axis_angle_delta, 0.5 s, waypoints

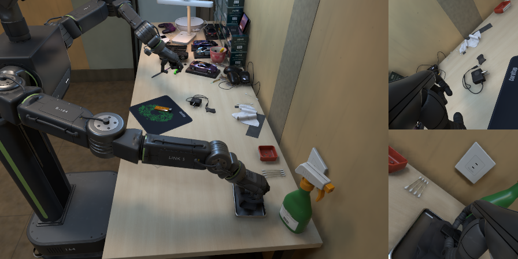R 756 -390 25, 14 -2 -99, 97 -21 14, 10, tips 15 23 91, 15 53 92, 5 38 52, -9 35 47, -18 35 43. L 520 200 125, 0 0 -100, -100 0 0, 20, tips 13 -16 91, 14 -62 92, 5 -36 62, -8 -34 55, -18 -33 50. Camera 538 -867 696, 6 76 -64, 100 -7 0

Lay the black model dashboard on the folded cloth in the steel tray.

right position: -0.2 0.1 -1.2; rotation: -0.67 -0.60 -0.45 0.2; gripper: 0.0; thumb: 0.0 0.7 -0.3; index: 0.1 -0.8 -0.4; middle: 0.0 0.0 0.1; ring: 0.0 0.0 0.0; little: 0.0 0.0 0.0
left position: 0.0 0.0 0.0; gripper: 2.1; thumb: 0.0 0.0 0.0; index: 0.0 0.0 0.0; middle: 0.0 0.0 0.0; ring: 0.0 0.0 0.0; little: 0.0 0.0 0.0
